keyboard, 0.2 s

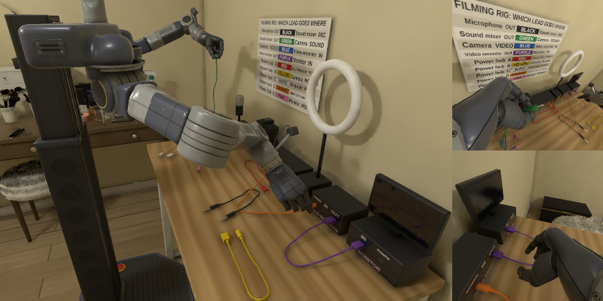R 219 462 629, 48 87 14, 29 0 -96, 17, tips 15 24 124, 15 69 125, 6 43 74, -10 40 66, -21 39 59. L -41 136 1247, 10 64 -76, -99 0 -12, 0, tips 16 -36 125, 16 -58 125, 6 -45 62, -10 -42 56, -22 -42 51. Base. Camera 567, 0 43 91, 100 0 0

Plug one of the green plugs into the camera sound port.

L> x1
